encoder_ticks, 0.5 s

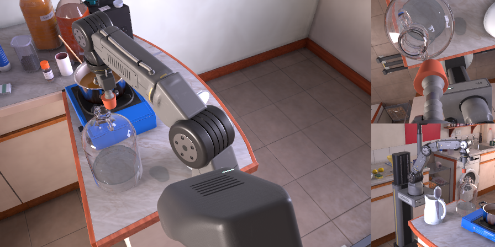R joints -3 24 17 59 -7 98 18, 552 119 386, 0 0 -100, 0 -100 0, 0. Torso joints 535. Base. Camera -134 239 996, 60 -31 -74, -46 -89 -1
2014,2324,2243,2718,1968,3164,2250,0,535,0,0,2048

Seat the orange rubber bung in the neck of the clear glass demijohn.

1973,2423,2239,2579,1943,3202,2263,0,535,0,0,2048
